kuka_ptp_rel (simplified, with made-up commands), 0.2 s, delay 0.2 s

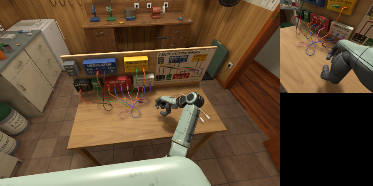R joints -57 25 92 43 -102 -27, 223 524 103, -39 -12 -91, -30 95 0, 11, tips 22 35 128, 23 78 130, 8 52 89, -13 48 80. Torso joints 685. Base. Head 83 48. Camera 40 78 804, 8 66 -74, 99 -12 0

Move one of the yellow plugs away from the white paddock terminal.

PTP_REL {A1 -0.82, A2 1.95, A3 -5.21, A4 -0.83, A5 3.36, A6 -1.13}
GRIP(10.8)
SET_base({forward -0.3, left 0.0, turn_left -0.01})
